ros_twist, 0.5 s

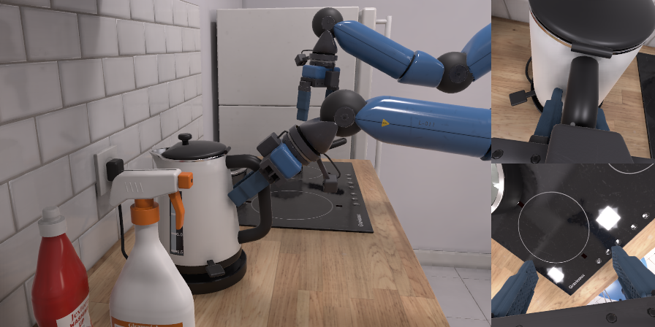R 683 -216 226, 9 1 -100, -63 -77 -6, 94. L 812 194 150, 76 -3 -65, -2 -100 1, 28. Camera 692 904 401, 15 -95 -26, -99 -15 -1

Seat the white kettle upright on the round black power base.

right_twist: {linear: {x: 0.000, y: 0.000, z: 0.000}, angular: {x: 0.00, y: 0.00, z: 0.00}}
right_gripper: {position: 0.094}
left_twist: {linear: {x: 0.001, y: 0.000, z: -0.001}, angular: {x: 0.00, y: -0.01, z: 0.00}}
left_gripper: {position: 0.000}
